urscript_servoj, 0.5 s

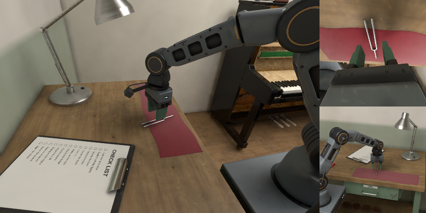R joints -50 29 92 0 60 -56, 373 376 49, 0 0 -100, 96 28 0, 46. Torso joints 405. Camera -117 518 412, 80 -24 -55, -25 -97 6
servoj([-0.8778, 0.4988, 1.6038, -0.0029, 1.0418, -0.9773])
rq_move(129)
set_torso([0.405])

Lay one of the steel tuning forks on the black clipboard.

servoj([-0.8766, 0.5156, 1.6181, -0.0029, 1.0112, -0.9775])
